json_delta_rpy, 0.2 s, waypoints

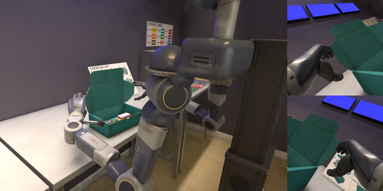R 590 -181 1024, 73 52 -45, 37 26 89, 70, tips 15 4 124, 21 90 125, 4 89 125, -12 90 121, -28 92 108. L 590 173 1024, 72 -53 -45, -37 26 -89, 70, tips 15 -4 124, 22 -90 125, 4 -89 125, -13 -90 122, -27 -89 109. Base. Camera -174 609 1368, 62 -72 -31, -75 -66 4

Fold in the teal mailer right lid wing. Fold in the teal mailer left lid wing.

{"right": {"position": {"x": -6.3, "y": 9.1, "z": -1.8}, "rotation": {"roll": -0.7, "pitch": 0.0, "yaw": -1.0}, "thumb": {"thumb_x": 0.1, "thumb_y": 0.1, "thumb_z": 0.0}, "index": {"index_x": 1.1, "index_y": -0.6, "index_z": 0.1}, "little": {"little_x": 0.2, "little_y": 0.2, "little_z": -0.2}}, "left": {"position": {"x": -6.1, "y": -9.4, "z": -1.8}, "rotation": {"roll": 0.7, "pitch": 0.1, "yaw": 1.0}, "thumb": {"thumb_x": 0.1, "thumb_y": -0.3, "thumb_z": 0.0}, "index": {"index_x": 0.9, "index_y": 2.0, "index_z": 0.0}, "middle": {"middle_x": 0.0, "middle_y": -0.2, "middle_z": 0.0}, "ring": {"ring_x": 0.0, "ring_y": -0.2, "ring_z": 0.0}, "little": {"little_x": -0.5, "little_y": -2.6, "little_z": -1.2}}, "base": {"forward": 0.2, "left": -0.1, "turn_left": 0.0}}
